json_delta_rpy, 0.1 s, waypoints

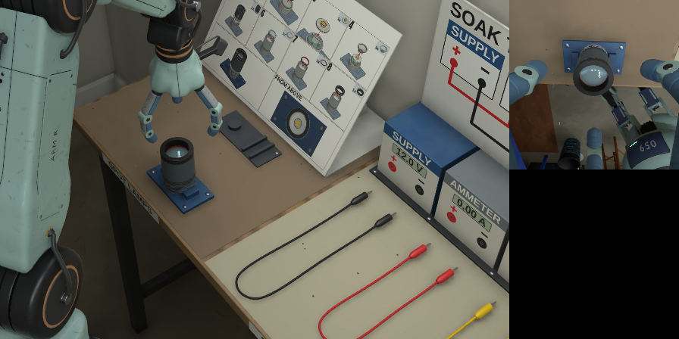R 421 -103 162, 1 0 -100, -95 -30 0, 100, tips 0 -58 146, 50 29 147, -50 29 147. Base. Camera -595 -373 1169, 67 9 -73, 14 -99 0

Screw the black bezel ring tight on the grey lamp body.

{"arm": {"position": {"x": 12.0, "y": -13.4, "z": 25.0}, "rotation": {"roll": 0.0, "pitch": 0.2, "yaw": 0.1}, "grip": 0.71, "thumb": {"thumb_x": 0.0, "thumb_y": -0.8, "thumb_z": 0.0}, "index": {"index_x": 0.7, "index_y": 0.5, "index_z": -0.5}, "middle": {"middle_x": 0.3, "middle_y": 0.7, "middle_z": -0.2}}, "base": {"forward": -0.4, "left": 0.4, "turn_left": 0.0}}
